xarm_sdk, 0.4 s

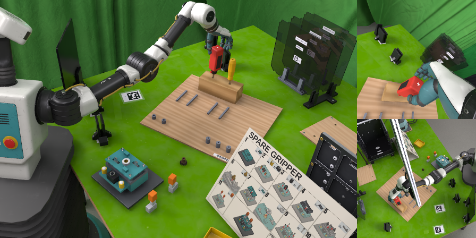R 591 -674 227, 0 0 -100, 69 -72 0, 58, tips 15 12 125, 21 83 125, 4 86 125, -12 87 122, -28 89 109. Base. Camera -875 -614 1088, 75 5 -66, 9 -100 3
arm.set_servo_cartesian([591.2, -673.9, 226.7, 180.0, 0.0, 43.9])
arm.set_gripper_position(509)
arm.move_thumb(15.1, 11.7, 124.7)
arm.move_index(21.1, 82.7, 125.3)
arm.move_middle(4.1, 85.7, 125.4)
arm.move_ring(-12.2, 87.5, 121.8)
arm.move_little(-27.5, 88.8, 108.9)
base.move(0.0, 0.0, 0.0)

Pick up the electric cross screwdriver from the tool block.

arm.set_servo_cartesian([591.1, -672.4, 195.0, 180.0, -0.1, 43.9])
arm.set_gripper_position(565)
arm.move_thumb(15.1, 7.6, 124.7)
arm.move_index(21.1, 86.5, 125.3)
arm.move_ring(-12.2, 87.2, 121.8)
arm.move_little(-27.5, 88.9, 108.9)
base.move(-0.1, 0.1, 0.0)
